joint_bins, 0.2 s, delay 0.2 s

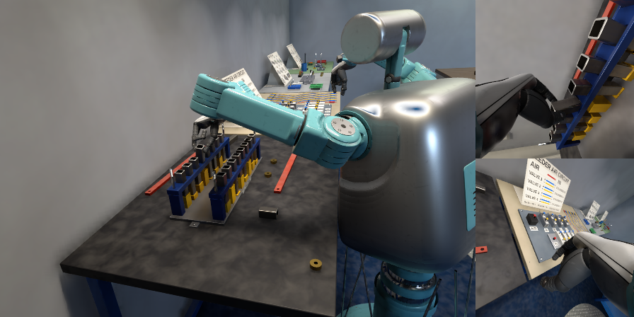R joints 105 57 -56 115 -112 110 -114, 519 -304 221, -1 0 -100, 94 -34 -1, 28, tips 15 17 124, 15 76 126, 6 44 74. L joints 133 40 -120 104 -114 110 -100, 540 363 147, -26 51 -82, -79 -61 -13, 9, tips 16 -31 124, 15 -65 125, 6 -45 63. Torso joints 199. Base. Camera -323 773 502, 78 -50 -39, -57 -82 -8

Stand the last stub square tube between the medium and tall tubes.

128 128 128 128 128 128 128 74 128 128 128 128 128 128 128 128 128 126 125 127 122 129 128 123 0 128 128 128 128 128 128 128 128 128 128 128 128 128
